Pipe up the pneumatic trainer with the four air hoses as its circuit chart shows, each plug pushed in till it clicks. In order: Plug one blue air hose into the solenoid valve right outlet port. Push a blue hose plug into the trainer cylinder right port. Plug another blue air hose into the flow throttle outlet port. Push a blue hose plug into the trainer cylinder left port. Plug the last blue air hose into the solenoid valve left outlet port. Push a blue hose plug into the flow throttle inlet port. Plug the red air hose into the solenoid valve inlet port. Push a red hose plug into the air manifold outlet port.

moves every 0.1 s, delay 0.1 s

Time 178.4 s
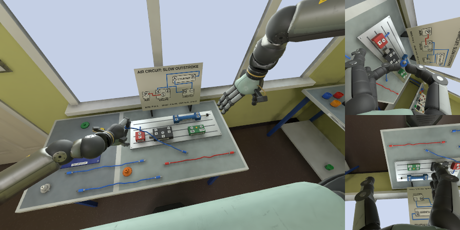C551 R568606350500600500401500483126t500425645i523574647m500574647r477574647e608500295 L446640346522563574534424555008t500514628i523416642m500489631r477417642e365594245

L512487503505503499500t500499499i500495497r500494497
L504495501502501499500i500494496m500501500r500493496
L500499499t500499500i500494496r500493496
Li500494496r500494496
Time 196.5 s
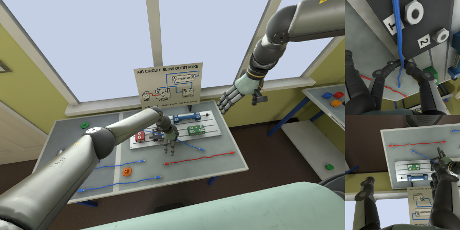C551 R568606350500600500401500483126t500425645i523574647m500574647r477574647e607500294 L503699361528595512537478590000t500506646i523398629m500492648r477398630e440597301

L499496498t500487494i500502502m500518491r500502501
L499491498t500478487i500503503m500532480r500504503
L499485499501499500500t500469480i500506505m500544467r500506505
L498481499501498500500t500470479i500506505m500544465r500506505
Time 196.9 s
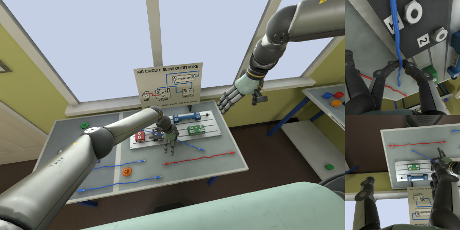C551 R568606350500600500401500483126t500425645i523574647m500574647r477574647e607500294 L503697361528595512537478590000t500504645i523400631m500493648r477401632e437596301

L497479499501498499500i500506505r500506505
L498478499501498499500t500471480i500507505r500507505
L498478499i500507505r500507504
L499478499501499500500i500507504r500507504
